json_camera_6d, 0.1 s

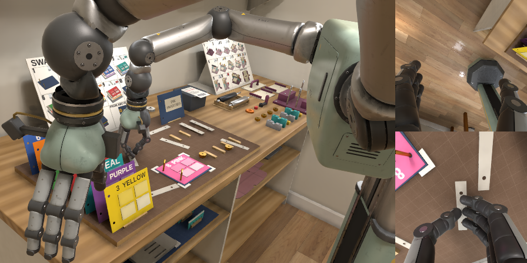R -204 59 1124, -14 89 43, -90 6 -44, 0, tips 0 -8 143, 23 7 145, 0 9 146, -23 8 145. L -169 112 506, -14 89 43, 16 -41 90, 126, tips 0 76 145, 23 -74 147, 0 -74 147, -23 -74 147. Base. Camera 610, 14 -89 -43
{"right": {"position": [-0.204, 0.059, 1.124], "rotation": [0.418, 0.446, -0.791, -0.897, 0.064, -0.438], "gripper": 0.000, "thumb": [0.000, -0.008, 0.143], "index": [0.023, 0.007, 0.145], "middle": [0.000, 0.009, 0.146], "ring": [-0.023, 0.008, 0.145]}, "left": {"position": [-0.169, 0.112, 0.506], "rotation": [-0.976, -0.198, 0.086, 0.162, -0.406, 0.899], "gripper": 0.126, "thumb": [0.000, 0.076, 0.145], "index": [0.023, -0.074, 0.147], "middle": [0.000, -0.074, 0.147], "ring": [-0.023, -0.074, 0.147]}, "base": [0.000, 0.000, 0.000]}

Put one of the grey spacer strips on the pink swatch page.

{"right": {"position": [-0.206, 0.061, 1.127], "rotation": [0.406, 0.447, -0.797, -0.902, 0.059, -0.427], "gripper": 0.010, "thumb": [0.000, -0.016, 0.145], "index": [0.023, 0.014, 0.147], "middle": [0.000, 0.014, 0.147], "ring": [-0.023, 0.014, 0.147]}, "left": {"position": [-0.170, 0.113, 0.507], "rotation": [-0.977, -0.198, 0.086, 0.161, -0.406, 0.900], "gripper": 0.126, "thumb": [0.000, 0.076, 0.145], "index": [0.023, -0.074, 0.147], "middle": [0.000, -0.074, 0.147], "ring": [-0.023, -0.074, 0.147]}, "base": [0.000, 0.000, 0.001]}
